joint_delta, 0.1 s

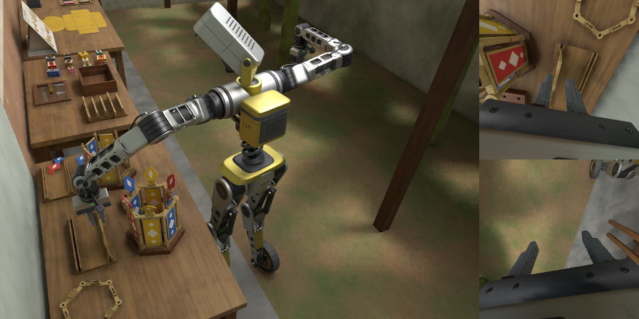R joints 50 109 -46 101 103 -93 -16, 283 -542 363, 0 0 -100, -24 97 0, 77. L joints 53 127 -105 84 124 -53 -71, 22 672 205, -1 -3 -100, 22 98 -3, 24. Torso joints 476. Base. Camera -952 873 1233, 59 -51 -63, -62 -78 5

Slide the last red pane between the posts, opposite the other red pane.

L503498493500500505500500 B500500500
